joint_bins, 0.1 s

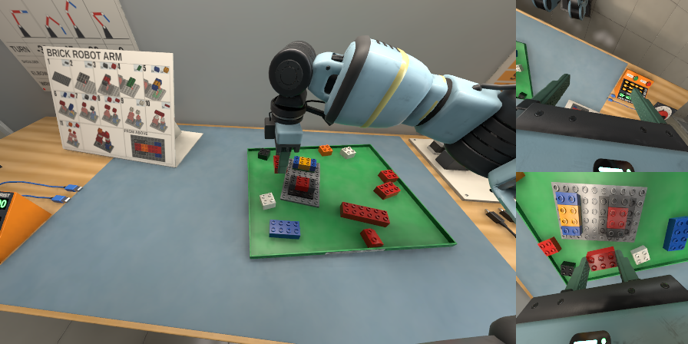R joints 133 24 -85 88 95 -97 -21, 565 -96 71, 2 0 -100, -100 8 -2, 46. L joints 50 136 21 109 -35 101 -151, 334 350 319, 0 0 -100, 0 100 0, 110. Torso joints 243. Base. Head -5 45. Camera 244 -7 362, 70 -6 -71, -9 -100 0

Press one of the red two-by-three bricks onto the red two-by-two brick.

128 140 129 143 131 128 146 85 128 128 128 128 128 128 128 255 129 128 128 128 128 128
